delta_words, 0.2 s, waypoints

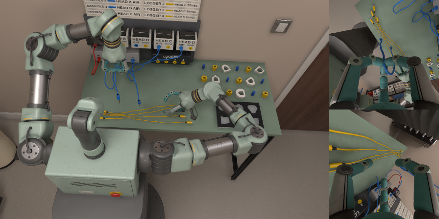R 70 1066 687, -76 65 3, -64 -76 3, 59, tips 0 -38 147, 33 19 147, -32 19 147. L -154 816 698, 0 100 0, 4 0 100, 0, tips 0 9 133, 7 -4 134, -4 -3 133. Base. Camera 2035, 4 85 53, 100 -5 0

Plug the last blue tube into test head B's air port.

R right 2 near 2 tipaway 0 close 1t500500500i499500500m500500500 L right 3 up 1 near 2 tipaway 0t500495496i491505494m506505494 B500500500
